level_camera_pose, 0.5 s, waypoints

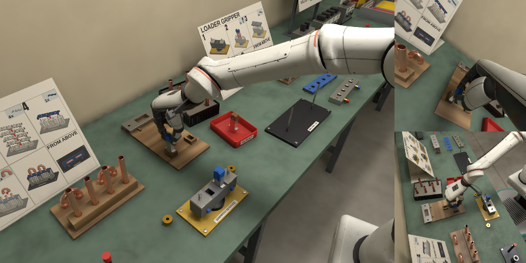R -79 637 703, 0 100 0, -72 0 69, 4, tips 22 49 176, 23 87 178, 9 62 94, -14 58 84, -30 58 76. Base. Camera 724, 1 66 75, 100 -1 0
R480659426500600500428500569004t500500500i500500500m500500500r500500500l500500500 B500500500

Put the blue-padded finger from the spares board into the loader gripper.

R481648424500600500428500569000t502518494i502484495m500501495r499502496l500501497
